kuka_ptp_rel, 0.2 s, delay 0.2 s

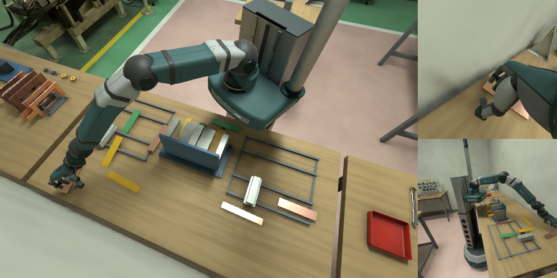R joints 15 73 61 3 33, 807 -166 40, 26 27 -93, 76 -65 2, 28, tips 16 17 107, 17 77 107, 7 43 74. Torso joints 743. Base. Camera 531 378 842, -32 -38 -87, -76 65 -1

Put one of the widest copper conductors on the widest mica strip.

PTP_REL {A1 2.45, A2 -0.09, A3 0.83, A4 -0.62, A5 1.94}
GRIP(27.8)
SET_base({forward 0.0, left 0.0, turn_left -0.04})
